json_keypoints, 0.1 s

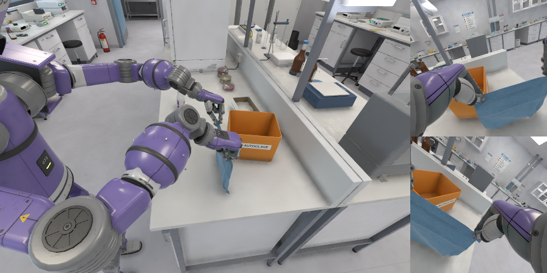R 614 -45 220, 20 0 -98, 98 0 20, 0, tips 15 39 125, 17 53 126, 6 45 63, -10 43 56. L 613 146 221, 21 -34 -92, -98 -7 -20, 0, tips 16 -39 125, 16 -53 126, 6 -45 63, -10 -43 56. Camera 474 -427 673, 11 73 -68, 99 -13 2
{"right": {"points": [589.2, -45.6, 337.8, 604.0, -45.5, 218.3, 623.6, -45.4, 222.3], "thumb": [14.9, 39.1, 125.0], "index": [16.7, 52.5, 126.0], "middle": [6.3, 45.2, 62.5], "ring": [-9.9, 42.6, 56.2]}, "left": {"points": [588.0, 186.2, 331.3, 603.5, 145.1, 219.1, 623.1, 146.5, 223.1], "thumb": [15.8, -39.1, 125.1], "index": [16.3, -52.5, 125.9], "middle": [6.0, -45.1, 62.6], "ring": [-10.0, -43.1, 55.9]}}

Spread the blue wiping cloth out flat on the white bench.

{"right": {"points": [589.0, -45.5, 337.6, 603.7, -45.5, 218.1, 623.3, -45.4, 222.2], "thumb": [16.0, 54.4, 119.8], "index": [19.0, 37.9, 120.5], "middle": [6.3, 44.5, 62.7], "ring": [-9.9, 42.1, 56.2]}, "left": {"points": [588.0, 186.3, 331.3, 603.5, 145.2, 219.2, 623.0, 146.6, 223.2], "thumb": [16.0, -54.5, 119.6], "index": [18.4, -37.9, 120.5], "middle": [6.0, -44.9, 63.2], "ring": [-10.0, -43.2, 55.9]}}
